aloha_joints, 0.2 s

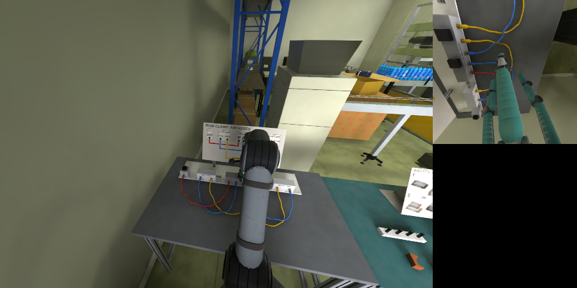R joints -55 57 34 87 -19 70 26, 558 110 221, 0 0 -100, -74 -68 0, 70. Torso joints 860. Base. Camera 27 183 860, 80 14 -58, 17 -99 0
[-0.954, 0.999, 0.594, 1.515, -0.334, 1.214, 0.447, 0.55, 0.860, 0.000, 0.000, 0.000]

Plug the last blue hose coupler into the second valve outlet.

done
